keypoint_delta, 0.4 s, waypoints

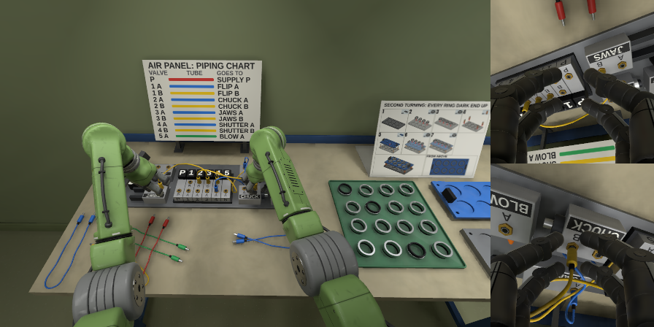R 43 653 524, -6 97 21, -94 1 -34, 15, tips 18 -16 147, 18 16 147, -18 16 146, -18 -16 146. L -277 583 469, 13 95 28, -91 0 42, 21, tips 18 19 147, 18 -18 147, -18 -19 147, -18 18 147. Base. Head 0 46. Camera 741, 0 72 70, 100 0 0

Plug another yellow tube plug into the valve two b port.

R500500500496500498505500501t500503500i500497500m500498500r500502500 L500500501495500500503500496t500500500i500500499m500500500r500501500 B500500500 E500503
